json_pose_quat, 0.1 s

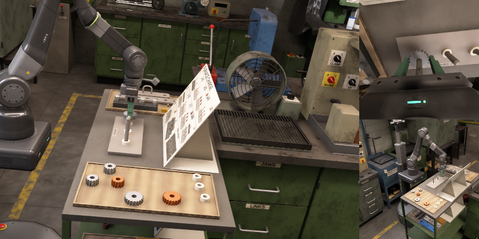R 484 90 66, 0 0 -100, 0 -100 0, 54. Base. Camera 540 -1416 737, 9 91 -41, 99 -3 13
{"arm": {"position": [0.484, 0.090, 0.066], "rotation": [0.002, 1.000, 0.002, 0.001], "gripper": 0.054}, "base": [0.000, 0.000, 0.000]}

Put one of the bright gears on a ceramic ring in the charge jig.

{"arm": {"position": [0.485, 0.090, 0.055], "gripper": 0.045}, "base": [0.000, 0.000, -0.001]}
